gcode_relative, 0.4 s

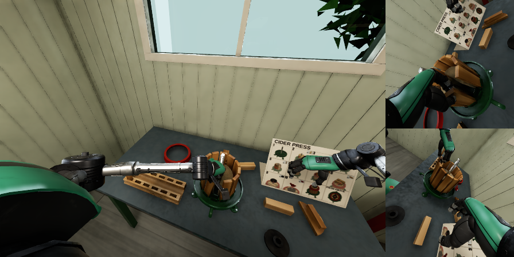R 563 -266 271, 0 0 -100, 13 99 0, 65, tips 15 6 124, 21 87 126, 4 87 126, -13 87 122, -27 89 109. L 438 87 238, 11 16 -98, -88 47 -2, 9, tips 15 -34 124, 23 -58 125, 6 -57 126, -10 -43 56, -22 -42 51. Base. Camera 82 34 771, 75 32 -58, 39 -92 0

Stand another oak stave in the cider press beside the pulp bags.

T1 G91 G1 X0.0 Y0.0 Z0.0 A0.0 B0.0 C0.0 S64.8
T2 G91 G1 X3.1 Y5.5 Z-4.5 A-1.7 B1.0 C0.0 S0.0
T2 M100 (thumb) -1.0 -0.1 1.0
